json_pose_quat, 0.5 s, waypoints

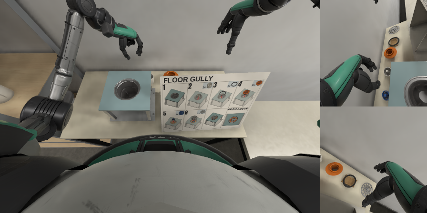R 474 -238 324, 0 0 -100, 100 0 0, 96, tips 15 -12 123, 21 106 124, 4 106 125, -13 107 122, -28 104 102. L 510 124 234, 0 0 -100, -59 81 0, 36, tips 15 -21 124, 24 -72 125, 7 -72 125, -10 -40 66, -21 -39 60. Base. Head 0 62. Camera 82 0 572, 43 0 -90, 0 -100 0
{"right": {"position": [0.474, -0.238, 0.324], "rotation": [0.000, 0.707, 0.707, 0.000], "gripper": 0.096, "thumb": [0.015, -0.012, 0.123], "index": [0.021, 0.106, 0.124], "middle": [0.004, 0.106, 0.125], "ring": [-0.013, 0.107, 0.122], "little": [-0.028, 0.104, 0.102]}, "left": {"position": [0.510, 0.124, 0.234], "rotation": [0.000, 0.310, -0.951, -0.002], "gripper": 0.036, "thumb": [0.015, -0.021, 0.124], "index": [0.024, -0.072, 0.125], "middle": [0.007, -0.072, 0.125], "ring": [-0.010, -0.040, 0.066], "little": [-0.021, -0.039, 0.060]}, "base": [0.000, 0.000, 0.000], "head": [0.000, 1.080]}

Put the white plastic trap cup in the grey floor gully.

{"left": {"position": [0.544, 0.072, 0.205], "rotation": [-0.003, 0.085, -0.996, -0.001], "thumb": [0.015, -0.022, 0.124], "index": [0.024, -0.071, 0.125], "ring": [-0.010, -0.040, 0.065], "little": [-0.021, -0.039, 0.059]}, "head": [0.001, 1.079]}
